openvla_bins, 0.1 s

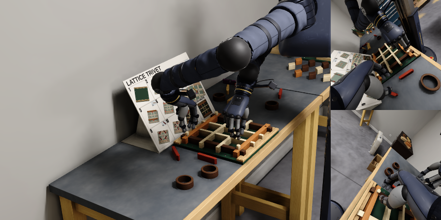R 263 84 1726, 6 92 39, -58 35 -74, 22, tips 15 28 124, 23 65 125, 6 65 126, -10 40 64, -21 39 56. L 79 59 1691, 6 92 39, -63 34 -70, 23, tips 15 -28 124, 24 -66 126, 6 -66 126, -10 -40 66, -21 -39 59. Base. Camera 866, -6 -92 -39

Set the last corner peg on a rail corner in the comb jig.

130 122 140 128 135 131 59 128 128 128 128 128 128 128 128 128 128 128 129 128 128 128 128 128 128 128 128 128 63 128 128 128 128 128 128 128 128 128 128 128 128 128 128 128 128 128 128
